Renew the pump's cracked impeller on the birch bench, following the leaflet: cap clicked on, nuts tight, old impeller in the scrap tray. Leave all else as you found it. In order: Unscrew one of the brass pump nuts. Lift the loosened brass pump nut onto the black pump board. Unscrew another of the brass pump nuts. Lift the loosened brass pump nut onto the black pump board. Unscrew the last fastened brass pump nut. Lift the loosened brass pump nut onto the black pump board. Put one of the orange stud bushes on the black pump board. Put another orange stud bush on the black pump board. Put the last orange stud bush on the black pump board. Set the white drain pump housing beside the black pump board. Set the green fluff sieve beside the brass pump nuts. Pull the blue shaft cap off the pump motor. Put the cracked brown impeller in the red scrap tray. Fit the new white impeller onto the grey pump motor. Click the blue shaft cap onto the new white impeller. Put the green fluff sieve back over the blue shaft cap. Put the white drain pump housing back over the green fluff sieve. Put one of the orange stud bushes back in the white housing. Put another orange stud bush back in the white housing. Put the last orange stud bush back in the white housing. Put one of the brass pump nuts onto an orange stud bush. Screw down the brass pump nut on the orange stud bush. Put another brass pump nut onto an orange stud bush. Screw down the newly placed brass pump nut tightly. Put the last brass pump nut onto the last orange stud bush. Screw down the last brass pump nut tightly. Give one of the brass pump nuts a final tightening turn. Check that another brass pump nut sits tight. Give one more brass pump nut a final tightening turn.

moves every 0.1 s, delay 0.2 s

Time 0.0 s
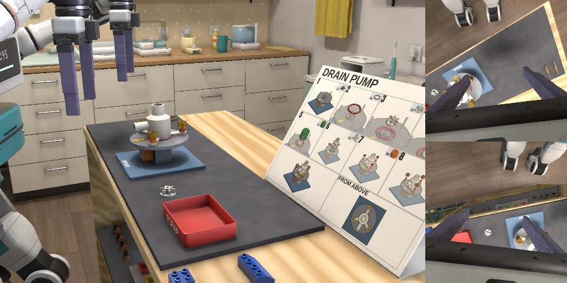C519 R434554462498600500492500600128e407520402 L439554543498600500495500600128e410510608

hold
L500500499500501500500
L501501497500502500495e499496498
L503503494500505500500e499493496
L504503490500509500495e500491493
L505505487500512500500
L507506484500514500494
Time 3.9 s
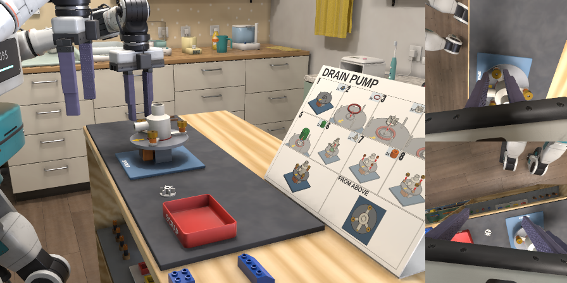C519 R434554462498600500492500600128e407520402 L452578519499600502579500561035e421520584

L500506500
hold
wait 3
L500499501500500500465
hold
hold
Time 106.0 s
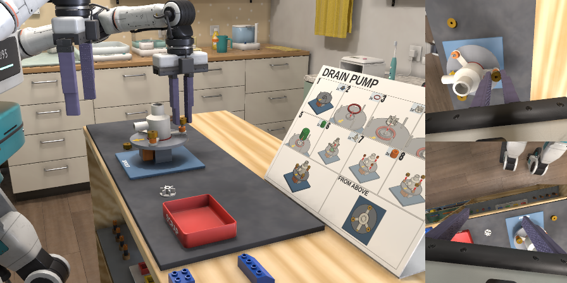C519 R434554462498600500492500600128e407520402 L479579516499600502589500545022e419519556

L499489502500514500500
L498492503500516500500
L497496506500517500500e499492510
L496498509500517500500
L496500510500517501500
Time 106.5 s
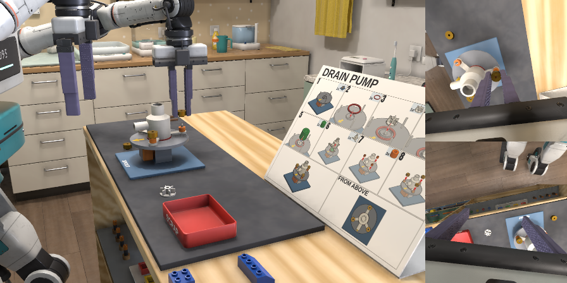C519 R434554462498600500492500600128e407520402 L479574517500600502597499523022e419516557

L496500510500518501500
L496501510500518500500
L496501510500517500500
L496501510500517500500
L496501509500518500500
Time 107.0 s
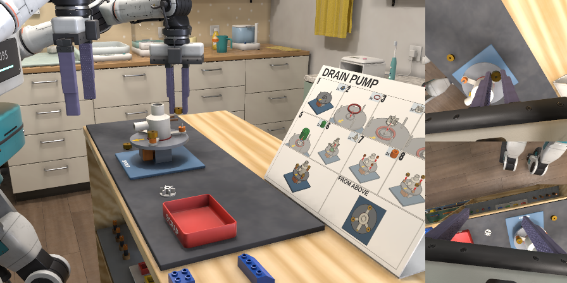C519 R434554462498600500492500600128e407520402 L478574523501600503599500489022e419513566

L495500509500518501500
L495501509500517501500
L496501509500517500500
L496502510500517500500
L496502510500517500500
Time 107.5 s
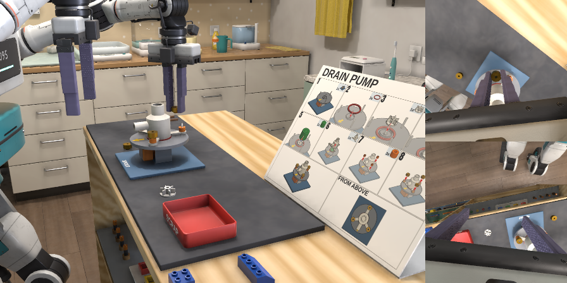C519 R434554462498600500492500600128e407520402 L476574529501600502590500456022e419512574

L496503509500518500500
L495504509500518500500
L496504509500517500500
L496504509500517501500
L495505508500517501500
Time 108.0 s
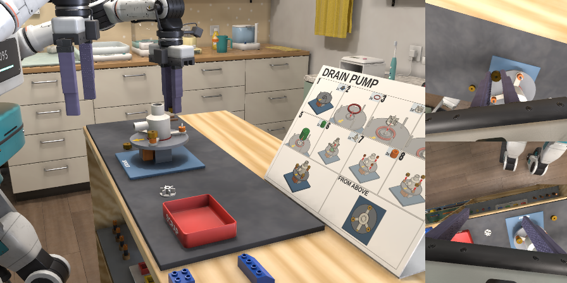C519 R434554462498600500492500600128e407520402 L475576534502600502570500428022e419512582

L495506508500518500500
L496506509500518500500
L496507509500517500500
L495507508500517500500
L495507508500517500500
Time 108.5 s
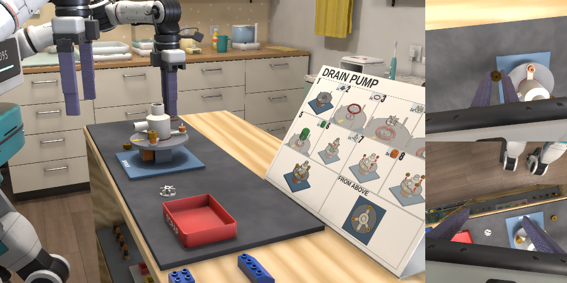C519 R433554462498600500492500600128e407520402 L473579538502600501541500409022e418514589

L496507509500517500500
L496508509500518501500
L496508508500518500500
L496507507500517500500
L497507507500517500500
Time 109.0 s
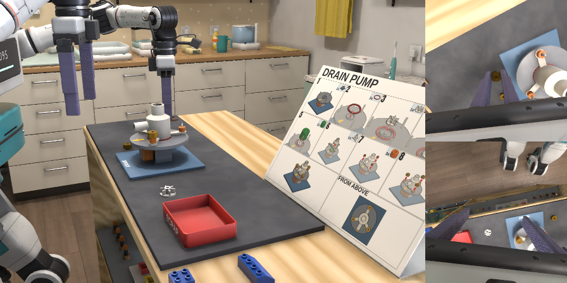C519 R434554462498600500492500600128e407520402 L471583542502600500509500400022e418516595

L497509506500518500500
L497510505500518500500
L498510504500517500500
L498510502500517500500
L499511501500517500500
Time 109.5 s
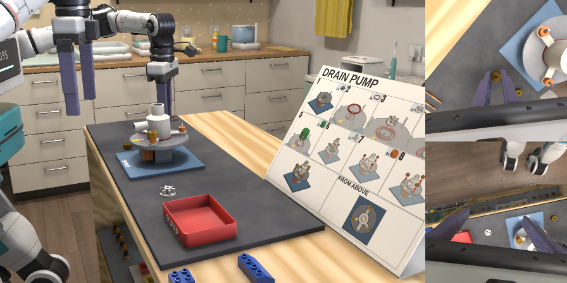C519 R434554462498600500492500600128e407520402 L470588545503600499474500403022e417519600

L500511501500517500500
L499512501500518500500
L499512500500518500500
L500512500500517500500
L500512500500516500500
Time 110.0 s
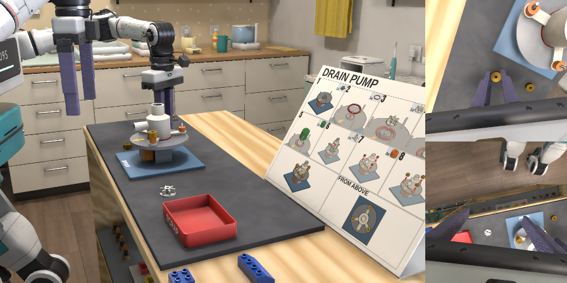C519 R434554462498600500492500600128e407520402 L469594545502600499443500418022e417523602

L499512500500514500500
L500511500500510500500
L500510500500506500500
L500508500500503500500
L500504500
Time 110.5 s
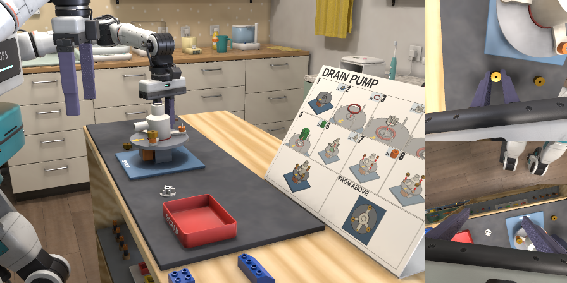C519 R434554462498600500492500600128e407520402 L469601544502600498423500437022e418527602

L500501500
hold
hold
R501500501500502500500 L500501500500500500514
R502500501500505500496e498494500 L500501500500500500511
R502501502500509500500e496489499
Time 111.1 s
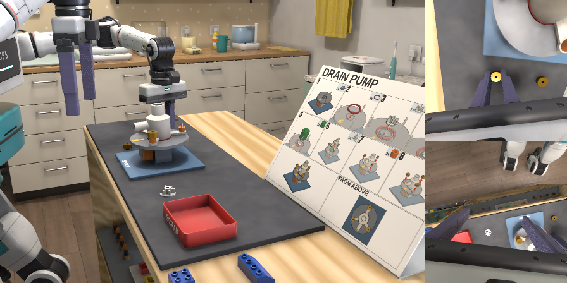C519 R434554462498600500492500600128e407520402 L469603544502600498421500439022e418528602

R503501503500512500492e495487500
R504501505500515500500e494484501
R505501506500517500496e493482502
R505501505500518500500e493481503 Le500497499
R505501505500519500496
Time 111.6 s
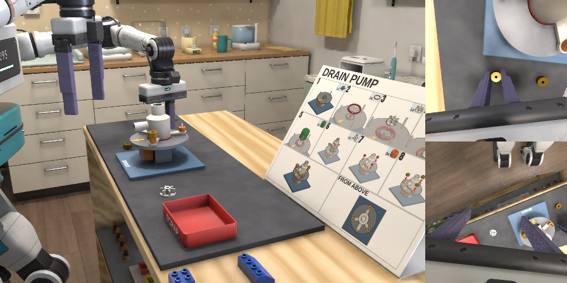C519 R435555464498600500514500599116e405514403 L469603544502600498421500439022e418528602

R506500505501518500500e499492503 L500498500500501500500
R505501505501518500497 L500495500500502500500
R505501505500518499500 L500491500500504500500
R505501504500518499496 L500488501500506500500
R505501504500518500500 L501484501500508500500
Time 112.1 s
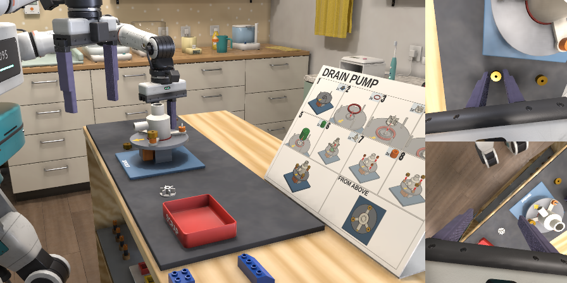C519 R437555467498600501548500588109e403507405 L469602544501600498419500441033e418527602

R505501505500518500496 L500480500500510500503
R506501505500518500500 L499479501500512500500
R505501504500518500496 L498479503500514500500
R505501505500518500500e500494505 L497479506500515500500
R505500505500518500496 L496480507500516501496
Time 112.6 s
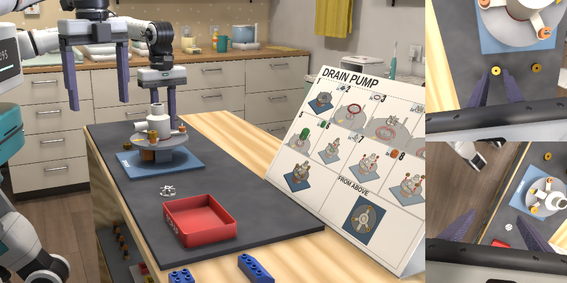C519 R440556470499600501576501565097e405506408 L468592544501600498410500457033e417523602

R505500505500518500500 L495481507500516501500
R505501504500518499496 L496481506500515500492
R505501504500518499500 L497484505500513500500
R505501505500518500496 L498488504500510500500
R506502505500518500500 L499492502500507500500
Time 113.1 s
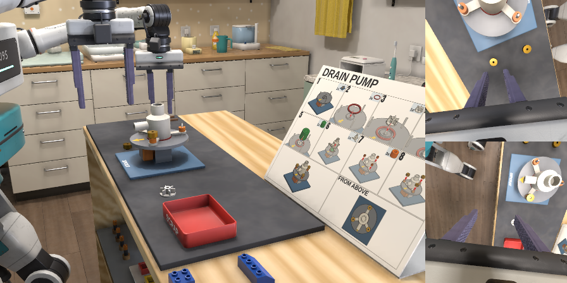C519 R443556474499600501594500535089e406503411 L466581547500600497401500486031e414519605

R506502505500518500496 L499495501501504500500
R505501504501518500500
R505501504501518500496e500494504 L500500500500501500500
R505501505500518500500
R504501506500518499496
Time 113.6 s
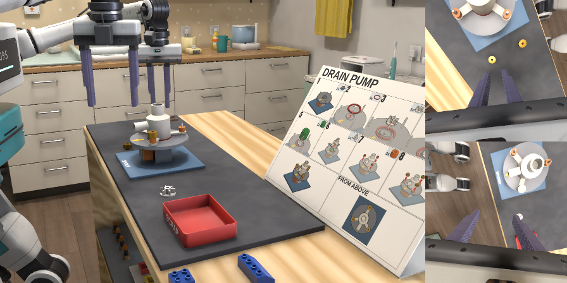C519 R446557477499600502600501500077e407502414 L465577548500600498400500495028e414517606

R504501505500518499500
R505500504500518500497
R505500505500518500500
R505501505500518500496
R505501504500518500500
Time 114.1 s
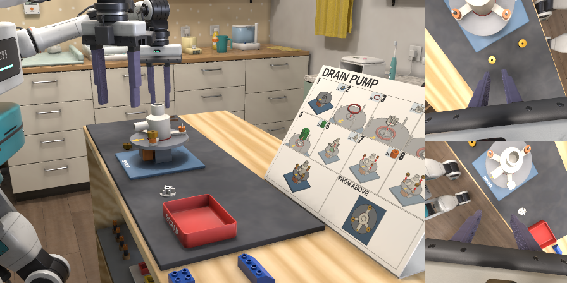C519 R449557480500600502594500465070e408499417 L465577548500600498400500496028e414517606

R505501504500518500496
R505501504500518500500
R505501504500518500496e500494507
R505502505500518500500
R505502505500518499496
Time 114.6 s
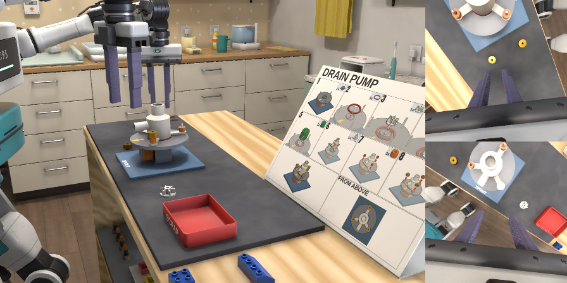C519 R453558483501600501575500434058e409498420 L465577548500600498400500496028e414517606

R505501504500518499500
R505500505500518500497
R505501506500518500500
R505502505500518500496
R505501505500518500500
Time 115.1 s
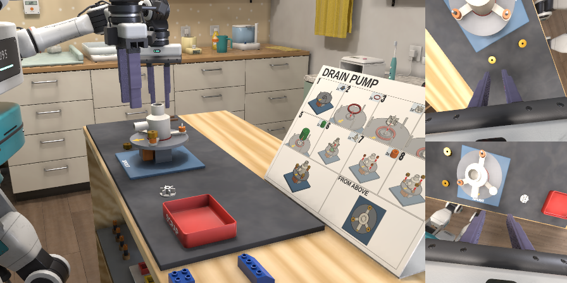C519 R456558485501600501548500412051e410496424 L465577548500600498400500496028e414517606

R505501505500518500500
R505502505500518500500
R504503505500518500495
R504502504500518499500
R505501504500518499500e499495507
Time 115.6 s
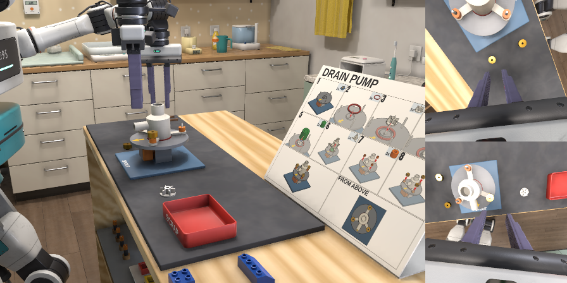C519 R460560488501600500514500401042e411495429 L465577548500600498400500496028e414517606

R505502505500518500500
R505502505500518500496
R504503504500518500500
R504502504500518500500
R504502504500519500500
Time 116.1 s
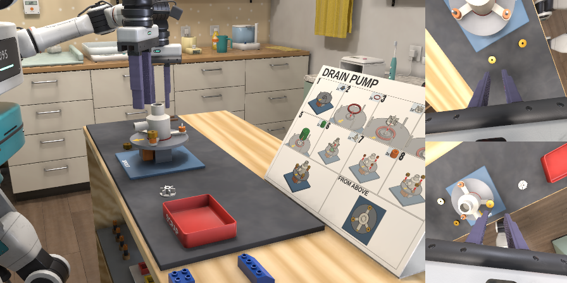C519 R463561490501600499479500402038e411493433 L465577548500600498400500496028e414517606

R504503504500518500500
R504504504500518500500
R504504504500518499503
R503504504500518499500
R502503503500518500500e498496507
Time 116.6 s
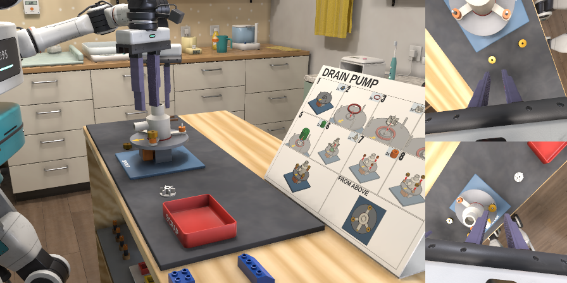C519 R465562492501600499446500416038e412493436 L465577548500600498400500496028e414517606

R503504503500518500500
R503505503500518500494
R502506502500518500500
R501507501500518500500
R501507501500518500500
